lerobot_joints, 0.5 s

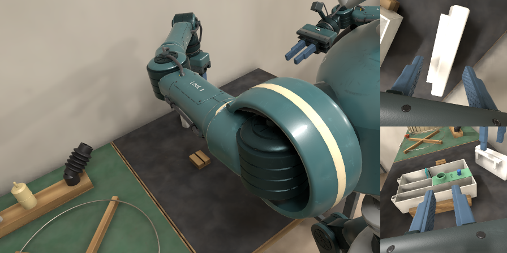R joints 52 68 -60 95 -31 66 -87, 439 -210 180, 0 95 -31, 100 0 0, 25. L joints 87 2 -89 42 -93 89 -27, 604 46 114, 0 0 -100, 92 40 0, 58. Torso joints 331. Base. Camera -167 436 640, 72 -32 -62, -51 -85 -15
{"right_j1.pos": 51.6, "right_j2.pos": 68.4, "right_j3.pos": -59.7, "right_j4.pos": 95.4, "right_j5.pos": -31.2, "right_j6.pos": 65.9, "right_j7.pos": -87.2, "right_grip.pos": 22, "left_j1.pos": 87.0, "left_j2.pos": 2.2, "left_j3.pos": -88.7, "left_j4.pos": 41.5, "left_j5.pos": -92.7, "left_j6.pos": 88.7, "left_j7.pos": -27.3, "left_grip.pos": 52, "t1.pos": 330.6, "forward.pos": 0.0, "left.pos": 0.0, "turn_left.pos": 0.0}

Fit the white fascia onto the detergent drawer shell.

{"right_j1.pos": 51.6, "right_j2.pos": 68.4, "right_j3.pos": -59.7, "right_j4.pos": 95.4, "right_j5.pos": -31.2, "right_j6.pos": 65.9, "right_j7.pos": -87.2, "right_grip.pos": 22, "left_j1.pos": 85.4, "left_j2.pos": 2.2, "left_j3.pos": -89.3, "left_j4.pos": 41.7, "left_j5.pos": -93.3, "left_j6.pos": 87.1, "left_j7.pos": -27.1, "left_grip.pos": 42, "t1.pos": 330.6, "forward.pos": -0.2, "left.pos": 0.0, "turn_left.pos": 0.0}
